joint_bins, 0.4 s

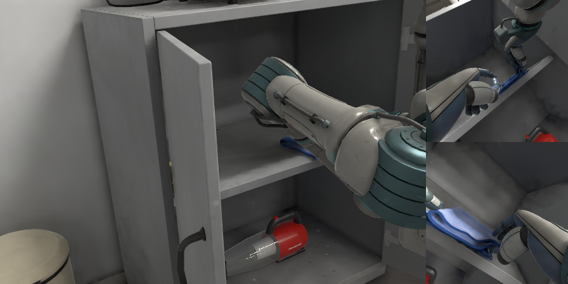R joints 138 6 -18 131 -38 87 -16, 542 -320 41, 66 -7 -75, 74 -10 66, 22, tips 15 29 122, 21 67 123, 4 66 123, -13 66 119, -28 69 108. L joints 104 -6 45 113 -38 105 -76, 463 -172 4, 68 -36 -64, -56 30 -77, 0, tips 33 -78 95, 29 -111 115, 5 -29 74, -8 -26 68, -19 -29 64. Torso joints 377. Camera -177 673 492, 76 -54 -36, -60 -80 -7

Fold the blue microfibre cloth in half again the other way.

129 127 124 138 121 139 125 61 128 128 128 128 128 128 128 128 128 128 128 128 128 128 128 128 128 128 128 128 128 128 0 128 128 128 128 128 128 128 128 128 128 128 128 128 128 128 128
